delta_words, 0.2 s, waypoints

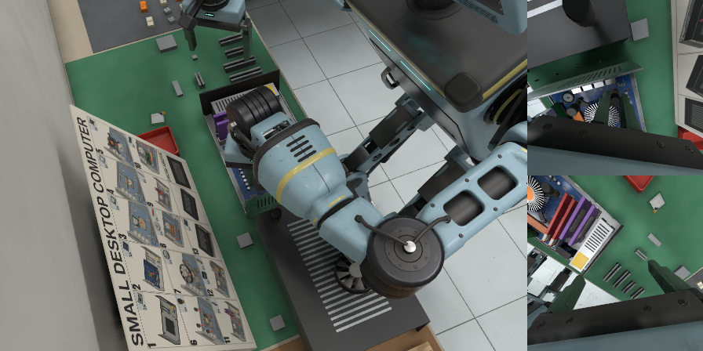R -107 684 720, 0 100 0, -96 0 26, 110. L -27 784 458, 0 100 0, -99 0 12, 17. Base. Camera 1641, -2 86 51, 100 2 0

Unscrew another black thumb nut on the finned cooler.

R right 0 L down 1 away 1 ccw 29 close 3 B500500500
